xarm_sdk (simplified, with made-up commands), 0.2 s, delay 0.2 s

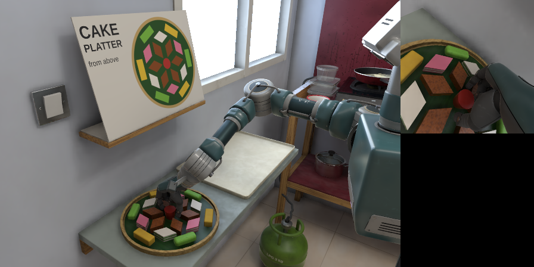R 593 -32 35, 0 0 -100, 97 -26 0, 33, tips 15 14 125, 15 79 126, 6 44 74, -10 41 64, -22 40 58. Base. Camera 238 673 666, 31 -85 -42, -94 -34 1
arm.set_servo_cartesian([593.2, -31.5, 35.3, -179.9, -0.2, 75.2])
arm.set_gripper_position(288)
arm.move_thumb(15.1, 14.1, 124.5)
arm.move_index(14.9, 79.4, 125.6)
arm.move_middle(6.5, 43.9, 73.6)
arm.move_ring(-10.3, 41.3, 63.6)
arm.move_little(-21.8, 39.8, 57.6)
base.move(0.0, 0.0, 0.0)

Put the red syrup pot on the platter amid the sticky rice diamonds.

arm.set_servo_cartesian([592.9, -31.7, 37.7, -179.9, -0.2, 75.2])
arm.set_gripper_position(291)
arm.move_thumb(15.1, 14.0, 124.5)
arm.move_index(14.9, 79.7, 125.6)
arm.move_middle(6.5, 43.8, 73.5)
arm.move_ring(-10.3, 39.8, 65.9)
arm.move_little(-20.7, 38.9, 60.0)
base.move(-0.1, 0.2, 0.0)
